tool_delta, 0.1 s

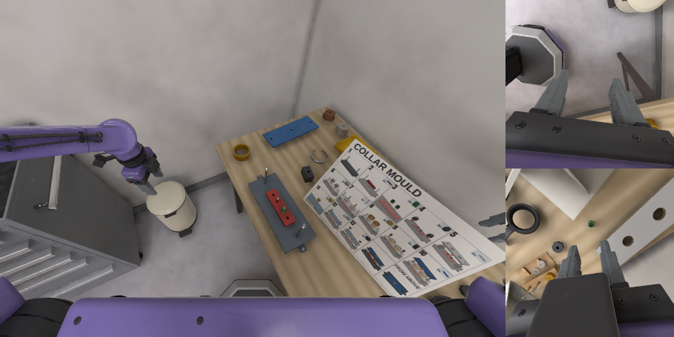R 618 505 158, -16 99 1, 8 0 100, 30. L -315 539 323, 1 100 0, 4 0 100, 57. Base. Head 0 55. Camera 1520, 0 82 57, 100 0 0

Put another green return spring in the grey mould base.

R491501570503501480500 L500500500 B500500500
